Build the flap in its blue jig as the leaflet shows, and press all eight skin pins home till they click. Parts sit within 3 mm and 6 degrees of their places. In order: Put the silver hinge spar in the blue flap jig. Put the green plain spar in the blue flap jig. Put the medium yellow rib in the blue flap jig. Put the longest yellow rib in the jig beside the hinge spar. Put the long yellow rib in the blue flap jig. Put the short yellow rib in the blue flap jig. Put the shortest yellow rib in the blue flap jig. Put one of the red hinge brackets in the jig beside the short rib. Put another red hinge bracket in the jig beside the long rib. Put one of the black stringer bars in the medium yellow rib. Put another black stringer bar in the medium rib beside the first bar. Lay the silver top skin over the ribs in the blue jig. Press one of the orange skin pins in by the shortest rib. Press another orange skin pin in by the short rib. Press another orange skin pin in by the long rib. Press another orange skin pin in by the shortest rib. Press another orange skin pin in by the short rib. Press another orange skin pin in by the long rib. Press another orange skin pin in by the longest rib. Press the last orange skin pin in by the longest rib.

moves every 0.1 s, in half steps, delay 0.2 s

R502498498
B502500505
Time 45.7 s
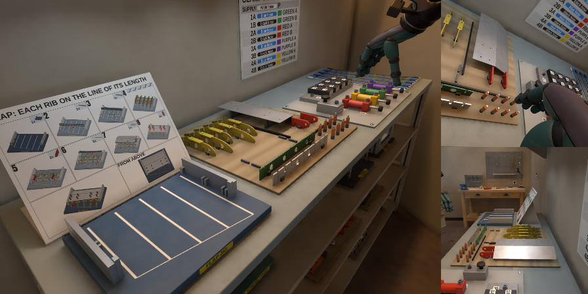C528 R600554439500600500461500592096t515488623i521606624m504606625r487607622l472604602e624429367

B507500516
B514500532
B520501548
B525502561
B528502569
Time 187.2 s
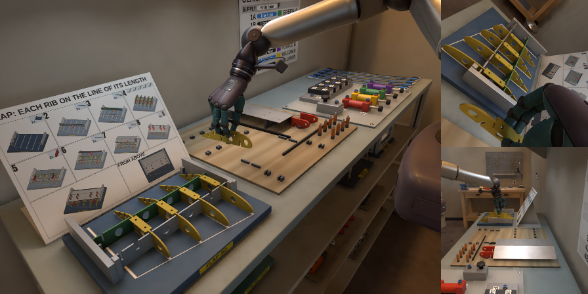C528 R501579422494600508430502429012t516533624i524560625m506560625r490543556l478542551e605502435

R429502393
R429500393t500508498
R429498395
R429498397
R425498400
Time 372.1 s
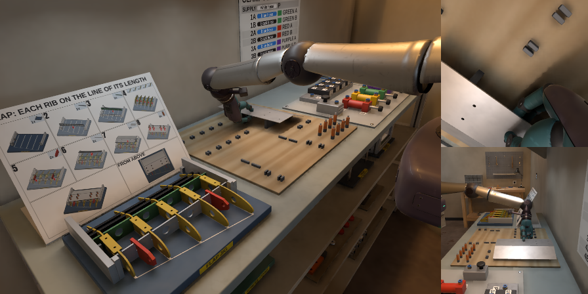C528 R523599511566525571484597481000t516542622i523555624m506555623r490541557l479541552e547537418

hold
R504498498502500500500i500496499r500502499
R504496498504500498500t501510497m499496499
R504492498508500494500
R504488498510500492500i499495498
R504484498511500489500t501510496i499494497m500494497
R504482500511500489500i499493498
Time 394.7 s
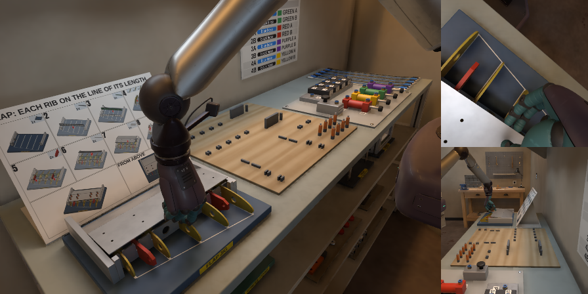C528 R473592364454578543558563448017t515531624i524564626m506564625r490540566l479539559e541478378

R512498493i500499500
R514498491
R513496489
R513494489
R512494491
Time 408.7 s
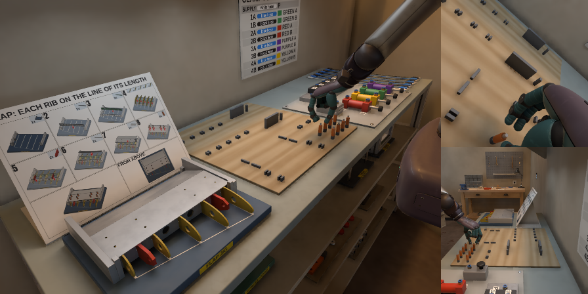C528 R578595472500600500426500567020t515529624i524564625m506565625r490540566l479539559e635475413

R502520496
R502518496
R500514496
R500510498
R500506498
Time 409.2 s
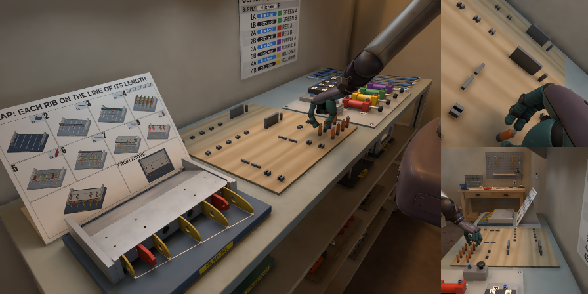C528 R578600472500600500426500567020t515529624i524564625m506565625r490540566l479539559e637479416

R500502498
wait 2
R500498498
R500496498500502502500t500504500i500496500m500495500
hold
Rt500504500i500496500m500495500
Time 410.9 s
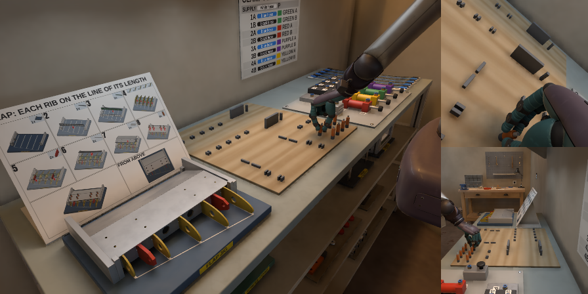C528 R578601472500600500426500568005t515534624i524553625m506557625r490540566l479539559e638480417

Rm499494498r500500497l501501497
R500496498r500500497
R500492498r500500497l500500498
R502488498t500508498r500500497l500500498
R502484498
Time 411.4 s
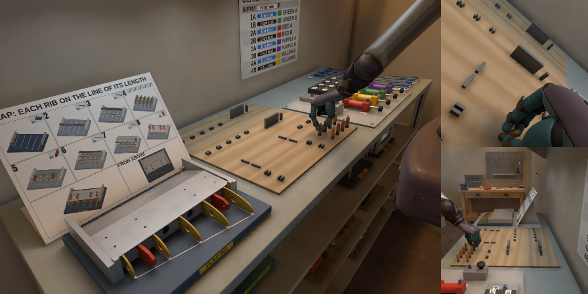C528 R578601472500600500426500568002t515537624i524553625m506556625r490540561l479540555e638480417

R502480498r500501497l500501498
R500476498
R500472498
R498468498t500509497m500493497r500501499l500501499
R500466498
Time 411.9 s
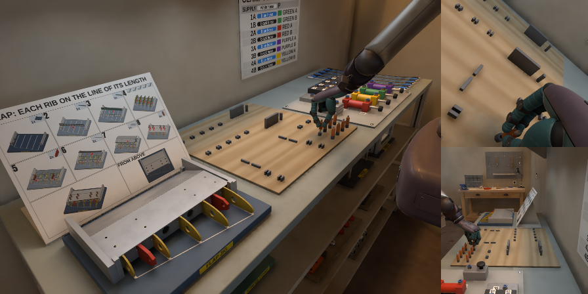C528 R578598472500600500426500568002t515537624i524553625m506556625r490541557l479541552e637478415

R500464498
R500466498r499501499l500500499
R500470498
R500480498
R500488498
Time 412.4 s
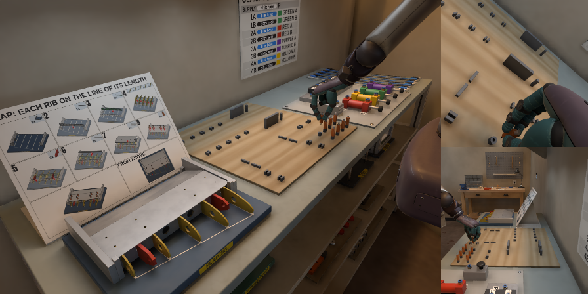C528 R578592472500600500426500568002t515537624i524553625m506556625r490542557l478542551e635473411

hold
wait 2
R494490490500498500500
R485480481500496500500t499508498
R470466465500494500500
R458454452500490500500
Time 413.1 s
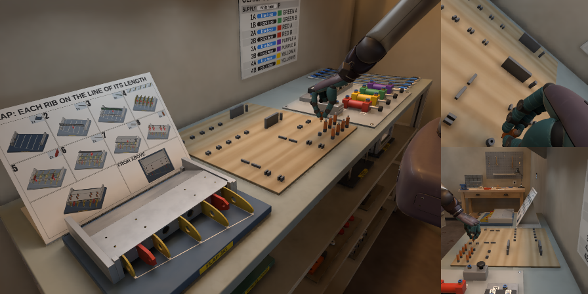C528 R577590472500600500426500567002t515537624i524553625m506556625r490542556l478542551e633471410

R443454439500486500500
R435458431500482500500
R422474420500476500500
R413486410502470500500i500499499
R409496404502466500500
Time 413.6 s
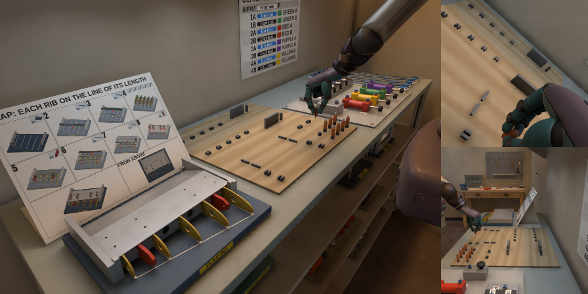C528 R569583463500600500422500562002t515537624i524552625m506556625r490542556l478542551e629464404

R407500400502462500500
R405500399500462500500
R403500397500462502500
R401500397500464502500
R401500395500464502500
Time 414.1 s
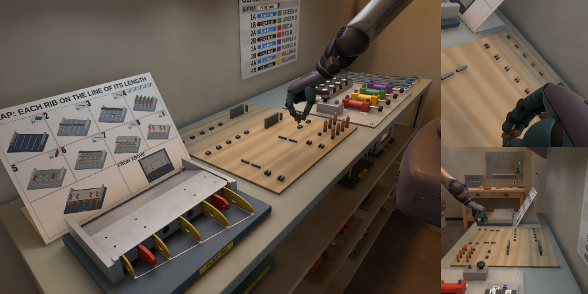C528 R553581448500600501411500546002t515537624i524553624m506556625r490542556l478542551e623462403

R403496397502464500500
R403494395502462500500
R405494397502462500500
R405496397500462500500
R407496398500462502500
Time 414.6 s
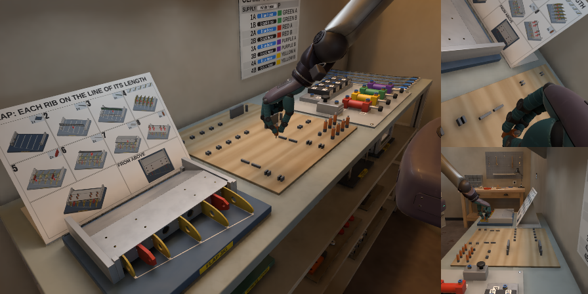C528 R532581426500600501402500520002t515537624i524553624m506556625r490542556l478542551e612461405

R407496398500464502500
R407498396500464502500t499508497i499499500m500492496e411502488
R405500397502464500500e403504481
R403500399502462500500e401508479
R403500403502462500500e405512479
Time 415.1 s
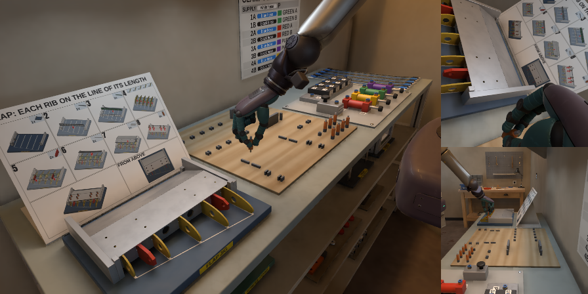C528 R515581409499600502400499497002t515537624i524553624m506556625r490542556l478542551e597461405

R405500403500462502500e407514477
R405500403500464502500e407518473
R405498401500464502500e408520468
R403498401502464500500e408524464
R405496401502464500500e410526462
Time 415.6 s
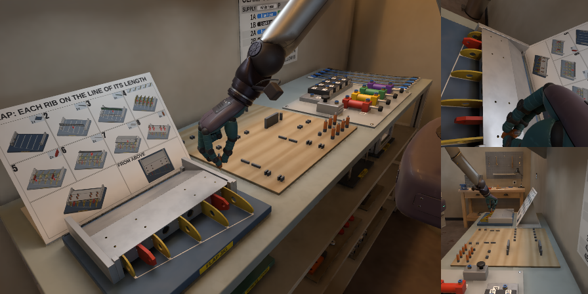C528 R494581388499600502405500470002t515537624i523553625m507556625r490542556l478542551e578463400

R405496401502464502500e412530460
R405496401500464502500
R403498401500462502500
R403500399500462500500t499510497i500498500m499491495
R407502400502464500500t499512496i500497499m499490494r500501500
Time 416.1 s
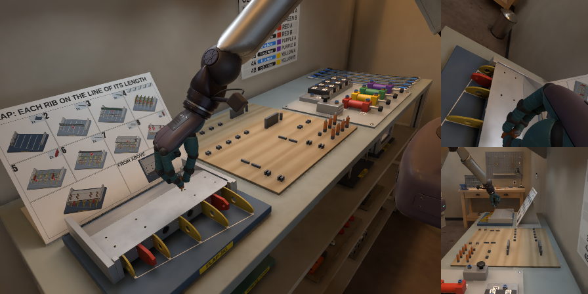C528 R476581371498600503413500450002t515537624i523553625m507556625r490542556l478542551e560468393

R419506410502470502500
R436508425502476502500i499498499
R453516444500484502500t499513496
R464520458t499510496i499500500m499491495
R472524467500494500500t499508497m500492496
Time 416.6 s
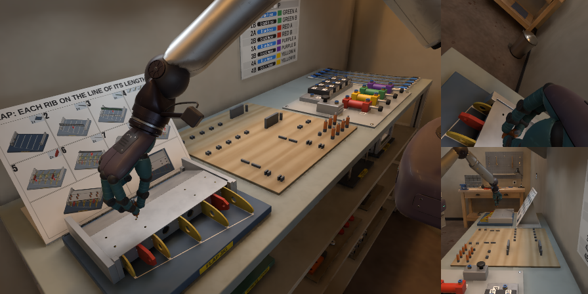C528 R457582353498600503428501431001t515538624i524552624m506556625r490543556l478542551e545477385

R477522473
R483518479500496502500m500492496
R489512485
R496508490
hold
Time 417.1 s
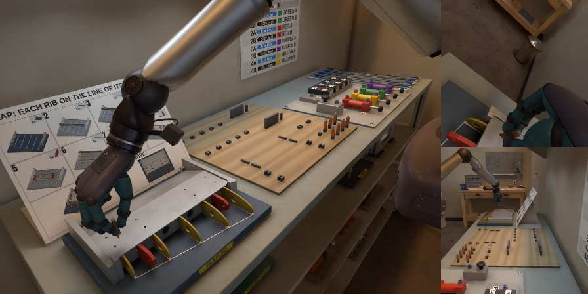C528 R450586344498600503432501426002t514537624i523553625m507556625r490543556l478542551e538484381

hold
hold
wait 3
R506496502
R506496504
hold
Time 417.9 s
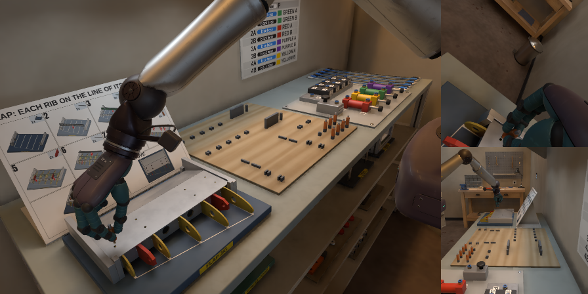C528 R449587343497600503433500426002t514537624i523553625m506556625r490543556l478542551e537485381

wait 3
R502500500
R500500500
R498502500
R498504500
R498506500500500502500
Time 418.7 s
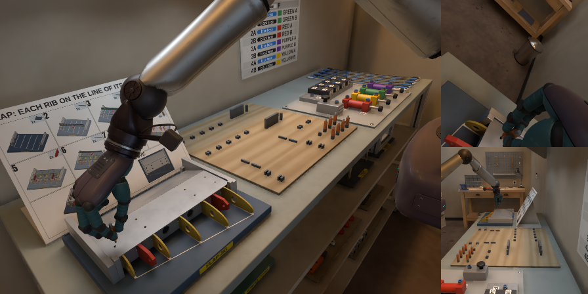C528 R449587344497600503433500426002t514537624i523553625m506556625r490543556l478542551e537485381

R498506500
R500506500
hold
R502502500
hold
